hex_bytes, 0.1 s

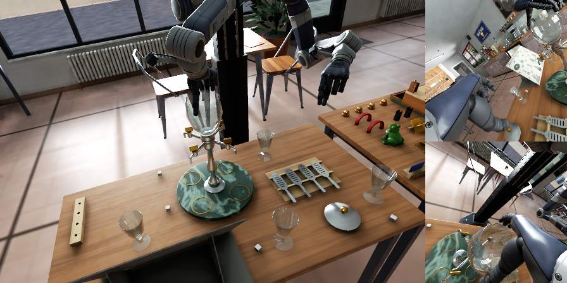R -75 373 695, 0 100 0, 14 0 99, 96, tips 15 -25 116, 22 117 116, 4 118 118, -13 119 114, -28 115 94. L 312 434 735, -27 87 -42, 47 50 73, 48, tips 15 -4 124, 15 -89 125, 6 -43 74, -10 -40 66, -21 -39 59. Base. Camera 765, -6 61 79, 99 10 0

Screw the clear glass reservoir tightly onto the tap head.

8047F97FC7FA8006F9000800800800800800800800800800800800800800800800800800800800800800818800800800800800800800800800800800800800800800800800800
